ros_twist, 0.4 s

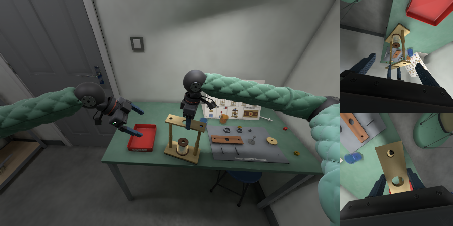R 580 -155 261, 0 0 -100, -89 46 0, 57. L 559 70 304, 9 -65 -75, 99 -3 15, 109. Base. Camera 147 -9 689, 76 -9 -64, -12 -99 0

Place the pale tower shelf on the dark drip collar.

right_twist: {linear: {x: 0.000, y: 0.000, z: -0.035}, angular: {x: 0.00, y: 0.00, z: 0.00}}
right_gripper: {position: 0.047}
left_twist: {linear: {x: 0.000, y: 0.000, z: 0.000}, angular: {x: 0.00, y: 0.00, z: 0.00}}
left_gripper: {position: 0.109}
cmd_vel: {linear: {x: 0.000, y: 0.000}, angular: {z: 0.000}}
